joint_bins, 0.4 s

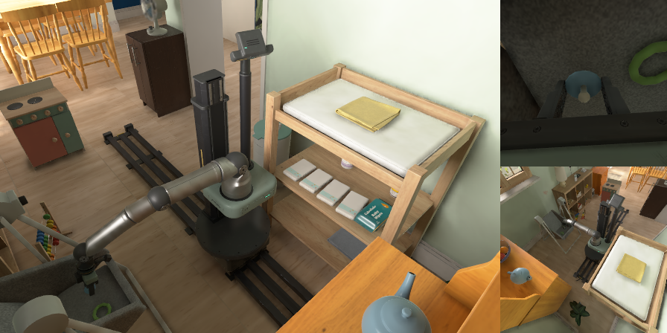R joints 90 82 -22 41 29 49 -19, -51 -747 351, 0 -20 -98, 100 0 0, 46. Torso joints 149. Base. Camera 971 -728 1689, -57 50 -65, 65 76 1

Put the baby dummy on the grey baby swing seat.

131 144 128 107 127 131 133 89 128 128 128 128
